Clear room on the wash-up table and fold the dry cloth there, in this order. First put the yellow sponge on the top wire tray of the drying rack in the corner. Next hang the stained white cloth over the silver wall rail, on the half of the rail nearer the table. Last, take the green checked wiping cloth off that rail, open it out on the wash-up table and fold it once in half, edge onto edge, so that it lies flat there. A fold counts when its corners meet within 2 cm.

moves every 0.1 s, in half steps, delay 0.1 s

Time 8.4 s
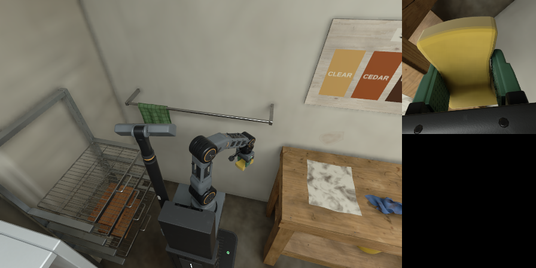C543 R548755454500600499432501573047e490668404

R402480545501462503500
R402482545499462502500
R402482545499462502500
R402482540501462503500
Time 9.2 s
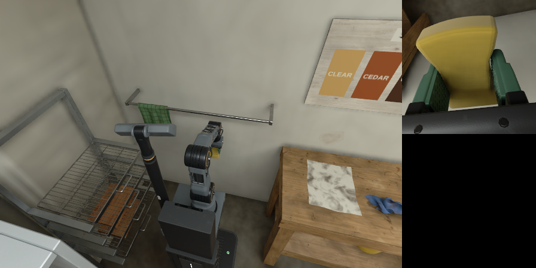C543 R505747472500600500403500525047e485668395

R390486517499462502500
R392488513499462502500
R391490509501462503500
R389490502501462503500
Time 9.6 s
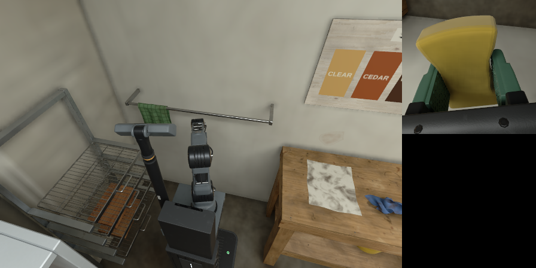C543 R481744476501600500400501496047e487668395

R389492498499464502500
R389494496499464502500
R389494496499464502500
R390492494499464502500
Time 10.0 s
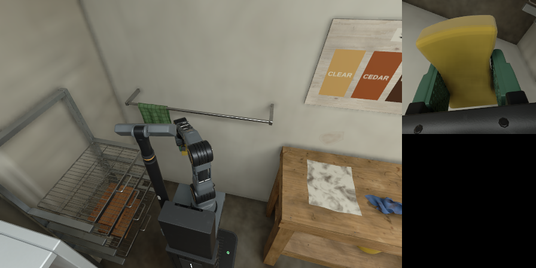C543 R457742476501600500405501469047e487668400

R390492494499466502500
R386494493499466502500
R387496491499466502500
R390498488501468503500
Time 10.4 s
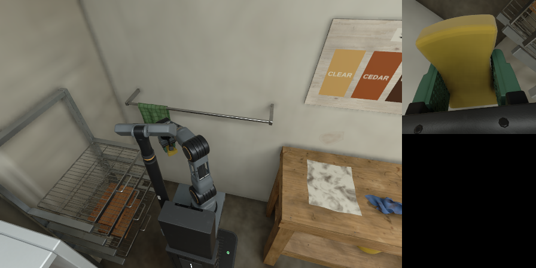C543 R433741474501600500416500445047e482668408

R389500485501470503500
R388502482499472502500
R388502481500474500500
R389504479500476500500
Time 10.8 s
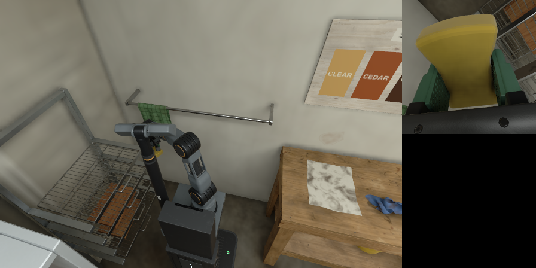C543 R410740471500600500431500428047e471670415

R390506475499478502500
R390508475499478502500
R391506473499478502500
R389506472499478502500
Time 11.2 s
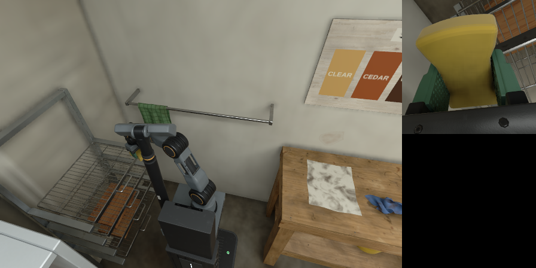C543 R386741466501600500444500417047e457676420

R391508473499480502500
R393510474501480503500
R400520476502480501500
R416532480500484500500
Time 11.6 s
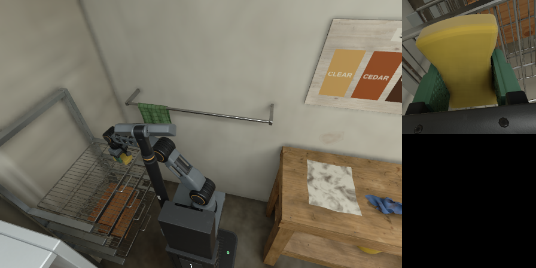C543 R363743460500600500457500410047e440687423

R443546489499490502500
R470552496
R487550500
R493542502
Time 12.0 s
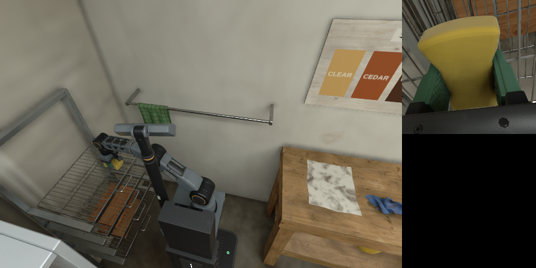C543 R350751457500600500465500406047e429698425

R497524501
R500508500
hold
hold
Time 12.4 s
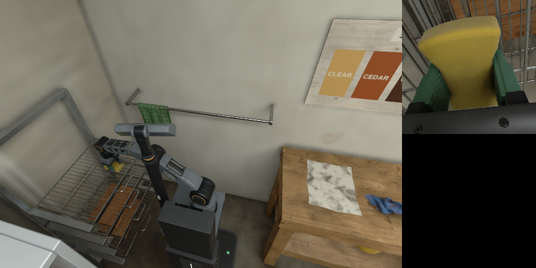C543 R349757457500600500465500406047e428700425

R500504500
R500506500
R500506500
hold
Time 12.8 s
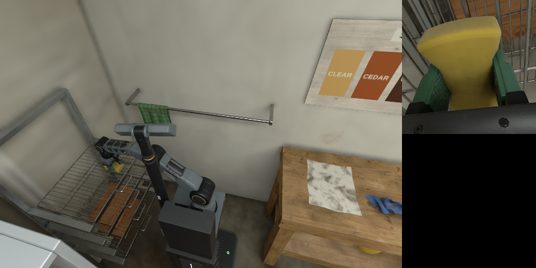C543 R349757457500600500465500406047e428700425

hold
R500504500500500500535
hold
hold
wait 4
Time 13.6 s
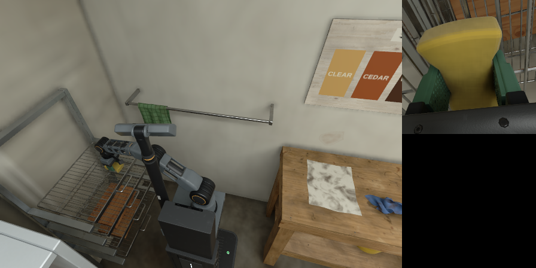C543 R349758457499600500465500406051e428700425

hold
hold
hold
hold
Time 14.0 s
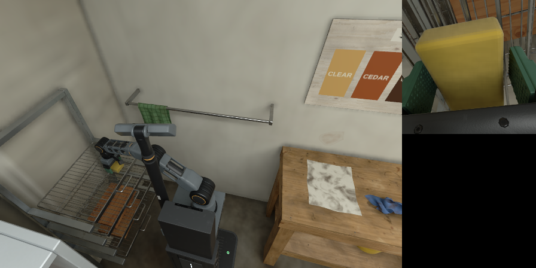C543 R349758457500600500465500406082e428700425

hold
R504474499
R511448499
R525424502500502500500
R542418508501506498500
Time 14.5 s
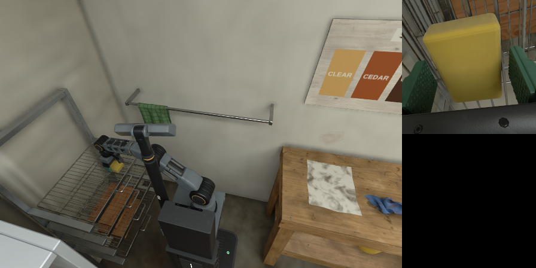C543 R350753457499600500465500406082e429698424

R567436521500512500500
R591466531498518499500
R603484538498522499500
R603492540500524500500
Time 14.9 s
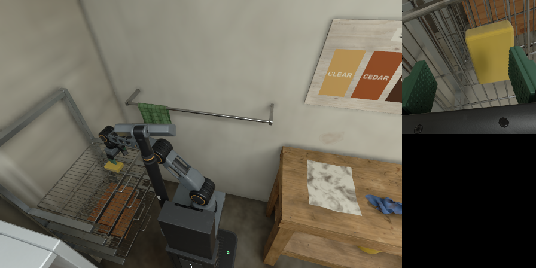C543 R364740461500600500457500410082e440687424

R601496539501524498500
R603498540501524498500
R603498540500524500500
R605498540500524500500
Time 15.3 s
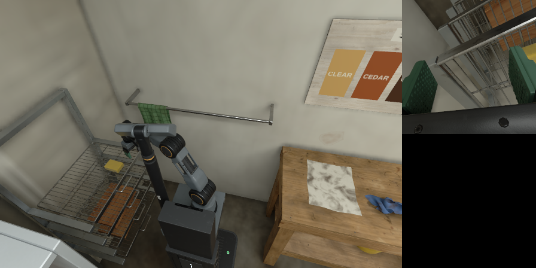C543 R386738470500600500441500419082e456677422

R606498536501524498500
R605498534501524498497
R606498530499524497500
R607500528499526497500
